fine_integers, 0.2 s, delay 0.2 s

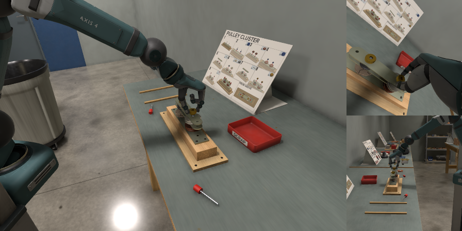R 323 -508 137, 0 0 -100, 43 -90 0, 10, tips 15 29 125, 16 64 125, 7 44 65. Base. Camera -323 -593 505, 84 20 -51, 19 -98 -7
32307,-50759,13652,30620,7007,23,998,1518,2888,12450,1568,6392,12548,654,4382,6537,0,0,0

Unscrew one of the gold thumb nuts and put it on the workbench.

32298,-50758,13924,30616,7005,26,0,1677,4166,12135,1736,5136,12170,656,4483,6215,-3,0,0
